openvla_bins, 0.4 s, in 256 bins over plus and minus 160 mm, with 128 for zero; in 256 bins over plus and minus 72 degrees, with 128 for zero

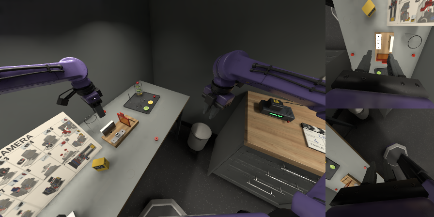R 203 21 473, 1 70 71, 54 60 -59, 22. L -311 17 527, 0 71 70, -78 -44 45, 45. Base. Camera 1536, 0 -71 -71

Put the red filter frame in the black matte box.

128 128 128 128 128 128 61 144 110 191 127 174 174 81 128 128 128
